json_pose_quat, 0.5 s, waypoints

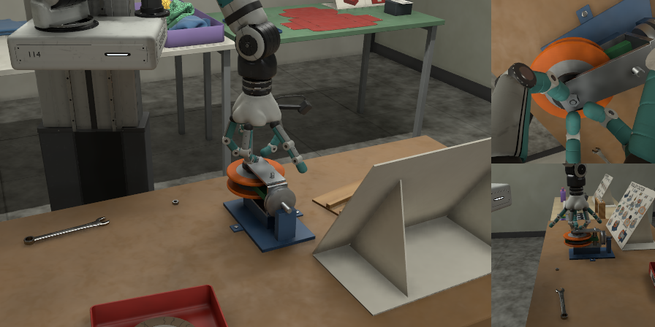R 332 437 124, 0 0 -100, 52 -86 0, 25, tips 0 -20 133, 112 -36 129, 12 16 132, -12 17 133, -112 -36 131. Camera 1439 381 664, -89 3 -45, 3 100 1
{"arm": {"position": [0.332, 0.437, 0.124], "rotation": [0.000, 0.964, 0.268, 0.000], "gripper": 0.025, "thumb": [0.000, -0.020, 0.133], "index": [0.112, -0.036, 0.129], "middle": [0.012, 0.016, 0.132], "ring": [-0.012, 0.017, 0.133], "little": [-0.112, -0.036, 0.131]}}

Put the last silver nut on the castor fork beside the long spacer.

{"arm": {"position": [0.331, 0.433, 0.149], "rotation": [0.001, 0.960, 0.280, 0.000], "ring": [-0.012, 0.017, 0.132], "little": [-0.114, -0.037, 0.128]}}
